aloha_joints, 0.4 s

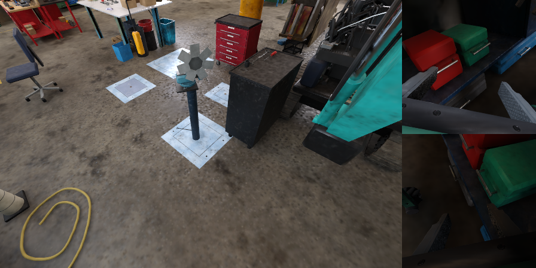R joints 62 78 47 133 27 -15 27, 407 -94 237, 33 56 -76, 95 -20 26, 67. L joints 102 80 16 124 55 40 -36, 295 294 231, 75 -52 -40, -65 -64 -41, 110. Torso joints 297. Base. Camera -979 -1250 1703, -45 -47 -76, -69 72 -4
[1.789, 1.393, 0.281, 2.157, 0.955, 0.698, -0.620, 1.00, 1.077, 1.365, 0.824, 2.322, 0.472, -0.265, 0.476, 0.61, 0.297, 0.000, 0.000, 0.000]

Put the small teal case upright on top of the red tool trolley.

[1.788, 1.394, 0.280, 2.155, 0.953, 0.701, -0.619, 1.00, 0.500, 1.252, 0.809, 2.121, 0.837, -0.513, 0.539, 0.44, 0.297, 0.000, 0.000, 0.000]
